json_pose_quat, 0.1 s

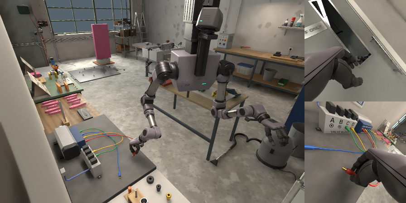R 142 -445 59, 5 -3 -100, -58 -82 -1, 8, tips 14 33 124, 21 57 126, 5 55 124, -12 42 56, -28 39 52. L 540 276 384, 66 1 -75, -75 1 -66, 38, tips 15 -21 125, 23 -73 125, 5 -73 125, -11 -40 66, -27 -38 59. Base. Camera 1057 -501 989, -86 17 -48, 19 98 1
{"right": {"position": [0.142, -0.445, 0.059], "rotation": [0.004, 0.953, -0.303, 0.030], "gripper": 0.008, "thumb": [0.014, 0.033, 0.124], "index": [0.021, 0.057, 0.126], "middle": [0.005, 0.055, 0.124], "ring": [-0.012, 0.042, 0.056], "little": [-0.028, 0.039, 0.052]}, "left": {"position": [0.540, 0.276, 0.384], "rotation": [0.255, -0.660, 0.665, -0.241], "gripper": 0.038, "thumb": [0.015, -0.021, 0.125], "index": [0.023, -0.073, 0.125], "middle": [0.005, -0.073, 0.125], "ring": [-0.011, -0.040, 0.066], "little": [-0.027, -0.038, 0.059]}, "base": [0.000, 0.000, 0.000]}

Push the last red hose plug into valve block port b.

{"right": {"position": [0.140, -0.497, 0.060], "rotation": [0.007, 0.927, -0.374, 0.028], "gripper": 0.000, "thumb": [0.017, 0.052, 0.117], "index": [0.020, 0.047, 0.122], "middle": [0.005, 0.048, 0.121], "little": [-0.027, 0.040, 0.051]}, "left": {"index": [0.022, -0.073, 0.125]}}
